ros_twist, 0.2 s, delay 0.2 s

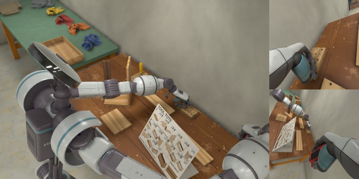R 636 -615 454, -1 -1 -100, 64 77 -1, 34, tips 7 29 151, 30 80 153, 7 88 154. L 945 12 39, 6 -5 -100, -70 71 -8, 0, tips 24 -46 132, 27 -69 135, 9 -56 79. Base. Camera -249 -894 1500, 47 58 -66, 77 -64 -1

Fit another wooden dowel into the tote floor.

right_twist: {linear: {x: 0.000, y: 0.000, z: 0.000}, angular: {x: 0.00, y: 0.00, z: 0.00}}
right_gripper: {position: 0.019}
right_thumb: {thumb_x: 0.000, thumb_y: 0.000, thumb_z: 0.000}
right_index: {index_x: 0.000, index_y: 0.000, index_z: 0.000}
right_middle: {middle_x: 0.000, middle_y: 0.000, middle_z: 0.000}
left_twist: {linear: {x: 0.005, y: -0.004, z: 0.122}, angular: {x: -0.01, y: 0.04, z: 0.00}}
left_gripper: {position: 0.000}
left_thumb: {thumb_x: 0.000, thumb_y: 0.000, thumb_z: 0.000}
left_index: {index_x: 0.000, index_y: 0.000, index_z: 0.000}
left_middle: {middle_x: 0.000, middle_y: 0.000, middle_z: 0.000}
cmd_vel: {linear: {x: 0.000, y: 0.000}, angular: {z: 0.00}}
